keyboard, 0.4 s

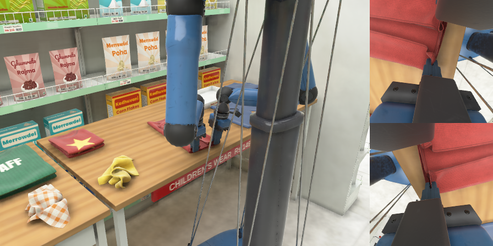R 133 631 1251, -14 99 5, -56 -13 82, 4. L 34 630 1183, 0 99 15, 58 12 -81, 4. Base. Camera 1454, -1 40 92, 100 1 0

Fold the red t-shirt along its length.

R> a10 r25 w14 i1 j1 z2 L> a11 r25 w14 i1 j1 z2
